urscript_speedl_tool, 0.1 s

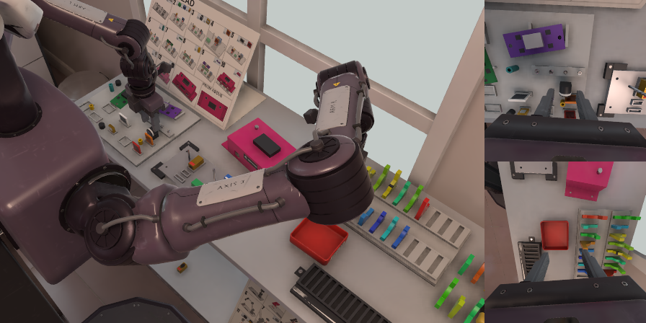R 204 835 629, 0 100 0, 59 0 81, 60. L -261 972 939, 1 100 2, 70 1 -72, 40. Base. Camera 1038, 0 77 63, 100 0 0

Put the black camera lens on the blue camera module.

speedl(in_tool([0.000, 0.000, 0.000, 0.00, 0.00, 0.00]), a=5) # right
rq_move(115) # right
speedl(in_tool([-0.010, 0.002, 0.051, 0.00, 0.00, 0.00]), a=5) # left
rq_move(162) # left
set_base([0.000, 0.000, 0.00])
